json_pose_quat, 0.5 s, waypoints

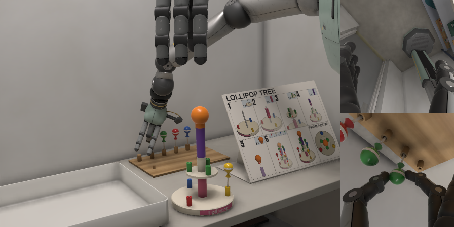R 651 -558 97, 29 -38 -88, 16 93 -34, 23, tips 0 -21 145, 23 99 132, 0 19 147, -23 99 132. L 389 401 506, 0 0 -100, 0 -100 0, 126, tips 0 76 145, 23 -74 147, 0 -74 147, -23 -74 147. Base. Camera 315 1023 562, 16 -96 -23, -99 -15 -4
{"right": {"position": [0.651, -0.558, 0.097], "rotation": [0.159, 0.051, 0.968, -0.186], "gripper": 0.023, "thumb": [0.000, -0.021, 0.145], "index": [0.023, 0.099, 0.132], "middle": [0.000, 0.019, 0.147], "ring": [-0.023, 0.099, 0.132]}, "left": {"position": [0.389, 0.401, 0.506], "rotation": [0.001, 1.000, 0.000, -0.001], "gripper": 0.126, "thumb": [0.000, 0.076, 0.145], "index": [0.023, -0.074, 0.147], "middle": [0.000, -0.074, 0.147], "ring": [-0.023, -0.074, 0.147]}, "base": [0.000, 0.000, 0.000]}

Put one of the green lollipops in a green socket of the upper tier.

{"right": {"position": [0.651, -0.556, 0.132], "gripper": 0.004, "thumb": [0.000, 0.000, 0.136], "index": [0.023, 0.091, 0.139], "middle": [0.000, -0.013, 0.130], "ring": [-0.023, 0.090, 0.139]}, "left": {"position": [0.390, 0.401, 0.506]}}
